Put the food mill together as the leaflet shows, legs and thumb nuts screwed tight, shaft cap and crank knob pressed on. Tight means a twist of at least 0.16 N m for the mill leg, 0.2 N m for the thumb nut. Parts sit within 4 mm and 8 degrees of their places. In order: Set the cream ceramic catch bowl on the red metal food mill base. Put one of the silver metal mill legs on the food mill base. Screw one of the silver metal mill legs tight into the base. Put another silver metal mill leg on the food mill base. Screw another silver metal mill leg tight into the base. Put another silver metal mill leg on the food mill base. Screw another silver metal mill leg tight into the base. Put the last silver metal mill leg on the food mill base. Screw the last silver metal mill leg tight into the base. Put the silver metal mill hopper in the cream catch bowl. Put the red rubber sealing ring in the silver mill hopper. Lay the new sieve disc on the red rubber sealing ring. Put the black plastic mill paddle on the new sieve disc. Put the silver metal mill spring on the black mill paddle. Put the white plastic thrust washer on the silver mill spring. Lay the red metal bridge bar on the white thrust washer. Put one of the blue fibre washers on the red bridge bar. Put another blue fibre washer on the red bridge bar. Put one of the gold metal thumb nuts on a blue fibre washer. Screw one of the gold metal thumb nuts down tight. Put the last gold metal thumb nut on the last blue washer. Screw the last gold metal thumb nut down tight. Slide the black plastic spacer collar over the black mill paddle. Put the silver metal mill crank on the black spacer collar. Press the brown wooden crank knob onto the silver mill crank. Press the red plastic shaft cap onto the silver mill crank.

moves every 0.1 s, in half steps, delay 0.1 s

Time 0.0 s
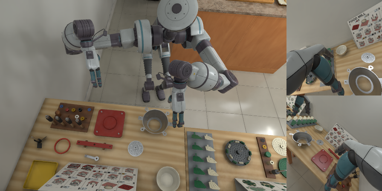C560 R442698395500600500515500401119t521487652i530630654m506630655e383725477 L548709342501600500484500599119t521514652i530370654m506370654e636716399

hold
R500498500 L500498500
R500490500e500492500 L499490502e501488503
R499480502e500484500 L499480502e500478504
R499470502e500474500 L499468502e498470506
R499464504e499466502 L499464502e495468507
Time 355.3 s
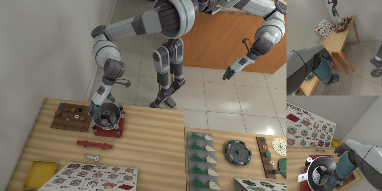C560 R453718353496600495431494428119t522488652i533630654m509626655e439702479 L649723415498600500579501562023t521472653i522412654m509446593e738679521

R495500502500502500500t500506501i500495501m500498499
R470502506500508500500t500510501i500492501m500493499
R443506510501516498500t500511501i500490501m500490500
R414512512501522498500t500510500i500490500m500489500e504498517
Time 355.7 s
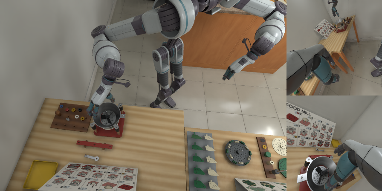C560 R449719354496600496428494430109t522494653i533623655m509624654e439703480 L650723415498600500579501562023t521472653i522412654m509446593e738679521

R400516515503528499500t500510500i500490500m500489500e502498518
R391520516503530499500t499511500i500490500m500489500e502498511
R392524514501530498500t500511500i500490500m500489500e503502508
R391532511500530500500t500511500i500489500m500489500
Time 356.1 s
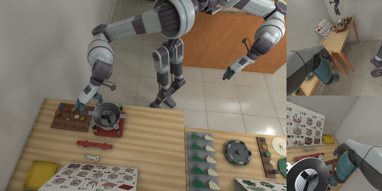C560 R429722357497600498417497445082t521507653i533610655m509611654e440702482 L649723415498600500579501562023t521472653i522412654m509446593e738679521

R394538508500530500500t500511500i500489500m500489500
R396548507500530500500t500510500i500489500m500489500
R400554504500530500500t500509500i500490500m500489500
R405562502500530500500t500509500i500489500m500489500
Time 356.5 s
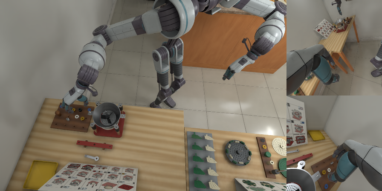C560 R408731359499600499407498463056t521520653i533596655m509597654e441705481 L649723415498600500579501562023t521472653i522412654m509446593e738679521

R410566499502530501500t500509500i500489500m500489500e504516474
R417572498502530501500t500509500i500489500m500489500e503518469
R424572496500528500500t500510500i500494500m500495500e505520465
R438566495499524502500t500503500i500495500m500495500e506520468
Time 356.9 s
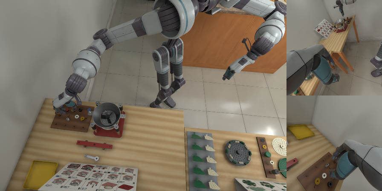C560 R391744359500600500401500483031t521531653i533583655m509583654e442709474 L649723415498600500579501562023t521472653i522412654m509446593e738679521

R453554495499520502500t500504500e504514474
R469538497499514502500t500501500m500499500
R481524499499508502500t500507499i500496499m500497499
R492512499499504502500t500502500i501500500m500499500
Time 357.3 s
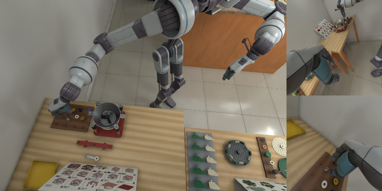C560 R382754359501600500400501496024t522535653i533579655m509580654e442711470 L649723415498600500579501562023t521472653i522412654m509446593e738679521

hold
Ri500502500
hold
hold
R503512497
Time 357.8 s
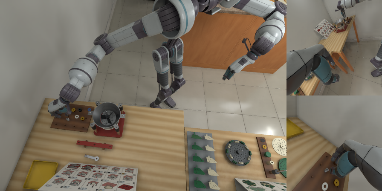C560 R381755358500600500400500497021t521537653i534579655m509579654e442712470 L649723415498600500579501562023t521472653i522412654m509446593e738679521

R508530495
R510546495
R510552497
R505552498
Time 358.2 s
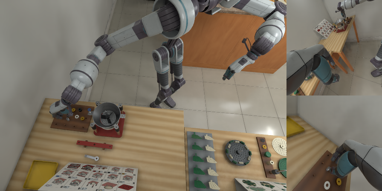C560 R383762358500600500400500497022t521537653i533579655m509579654e444715469 L649723415498600500579501562023t521472653i522412654m509446593e738679521

R503548499
R500538500e506508500
R501526498e502502501
R500514500
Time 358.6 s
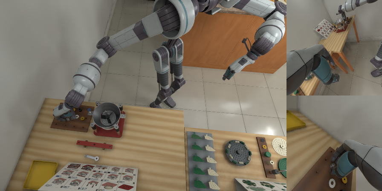C560 R384770358500600500400500496022t521537653i533579655m509579654e446717469 L649723415498600500579501562023t521472653i522412654m509446593e738678521

hold
hold
hold
hold
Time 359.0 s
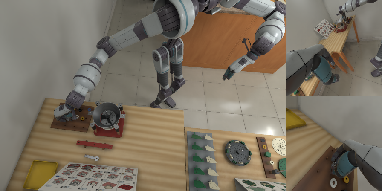C560 R384772358500600500400500496022t521537653i533579655m509579654e446717469 L649723415498600500579501562023t521472653i522412654m509446593e738679521

Rt500503500i500498500m500498500
R501500498t500506500i500495500m500495500
hold
Rt500505500i500495500m500495500
Rt500505500i500495500m500495500
